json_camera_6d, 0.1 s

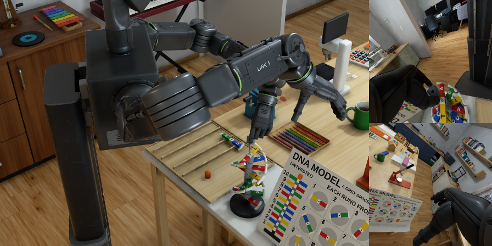R 295 -19 1139, 3 81 58, 98 -13 13, 81, tips 13 -10 103, 18 89 104, 3 89 105, -11 90 102, -24 88 86. L 208 48 1590, -20 77 61, 18 -58 80, 12, tips 13 -21 104, 13 -54 105, 6 -38 53, -8 -34 48, -18 -34 44. Base. Camera 1266, -4 -81 -58
{"right": {"position": [0.295, -0.019, 1.139], "rotation": [-0.178, -0.570, 0.803, 0.984, -0.130, 0.125], "gripper": 0.081, "thumb": [0.013, -0.010, 0.103], "index": [0.018, 0.089, 0.104], "middle": [0.003, 0.089, 0.105], "ring": [-0.011, 0.090, 0.102], "little": [-0.024, 0.088, 0.086]}, "left": {"position": [0.208, 0.048, 1.590], "rotation": [-0.964, -0.267, 0.021, 0.178, -0.579, 0.795], "gripper": 0.012, "thumb": [0.013, -0.021, 0.104], "index": [0.013, -0.054, 0.105], "middle": [0.006, -0.038, 0.053], "ring": [-0.008, -0.034, 0.048], "little": [-0.018, -0.034, 0.044]}, "base": [0.000, 0.000, 0.000]}

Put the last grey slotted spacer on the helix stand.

{"right": {"position": [0.295, -0.018, 1.139], "rotation": [-0.177, -0.569, 0.803, 0.984, -0.130, 0.125], "gripper": 0.081, "thumb": [0.013, -0.010, 0.103], "index": [0.018, 0.089, 0.104], "middle": [0.003, 0.089, 0.105], "ring": [-0.011, 0.090, 0.102], "little": [-0.024, 0.088, 0.086]}, "left": {"position": [0.206, 0.050, 1.591], "rotation": [-0.951, -0.302, 0.071, 0.238, -0.564, 0.791], "gripper": 0.000, "thumb": [0.013, -0.034, 0.101], "index": [0.014, -0.042, 0.102], "middle": [0.006, -0.038, 0.053], "ring": [-0.008, -0.034, 0.048], "little": [-0.018, -0.034, 0.044]}, "base": [0.000, 0.000, 0.000]}
